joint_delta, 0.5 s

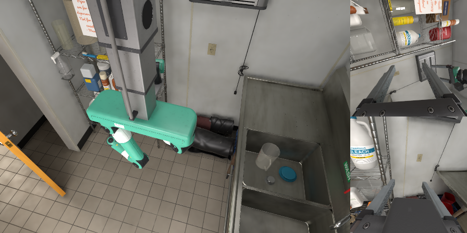R joints -61 67 93 116 101 -161, 420 124 1323, 93 -13 -33, -14 -99 0, 72. L joints 74 -37 137 -72 69 -3, 248 290 1111, 94 5 35, -34 -12 93, 71. Torso joints 284. Base. Camera -600 -359 2222, 61 20 -77, 31 -95 0

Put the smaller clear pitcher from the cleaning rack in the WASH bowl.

R502500499503499501500 L496502500500495499500 B511514522
